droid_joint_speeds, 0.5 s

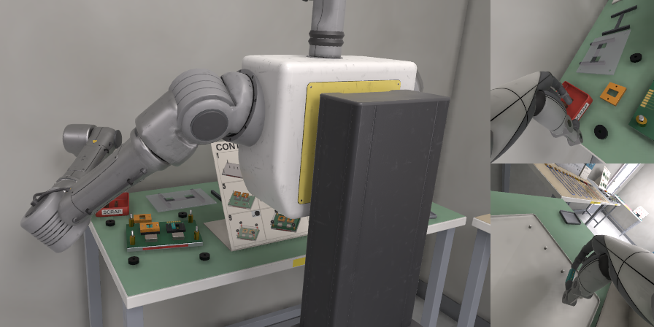R joints 67 68 -100 71 -82 91 -8, 497 -500 35, 0 0 -100, -93 -37 0, 14, tips 16 29 122, 18 71 124, 7 48 69, -11 45 62. L joints 26 41 -21 104 54 -71 -5, 655 277 74, 0 0 -100, -77 64 0, 21, tips 15 -25 122, 17 -77 123, 7 -47 80, -11 -43 71. Torso joints 814. Base. Camera -638 564 589, 83 -48 -30, -49 -87 4

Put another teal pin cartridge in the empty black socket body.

[0.24, 0.13, 0.04, 0.18, -0.07, 0.23, -0.11, 1.00, 0.000, 0.000, 0.000, 0.000, 0.000, 0.000, 0.000, 0.000, 0.000, 0.000, 0.000, 0.000, 0.00, 0.00, 0.00, 0.00, 0.00, 0.00, 0.00, 0.79, 0.000, 0.000, 0.000, 0.000, 0.000, 0.000, 0.000, 0.000, 0.000, 0.000, 0.000, 0.000, 0.000, 0.000, 0.000, 0.000]
